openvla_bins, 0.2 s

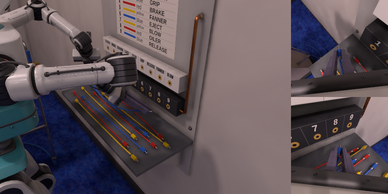R -2 52 1043, 79 53 32, -3 54 -84, 14. L -298 -149 1316, -7 40 91, 99 -4 10, 14. Camera 687, 1 -85 -53

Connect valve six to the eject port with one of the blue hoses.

122 118 122 127 111 118 0 131 117 110 133 152 142 0
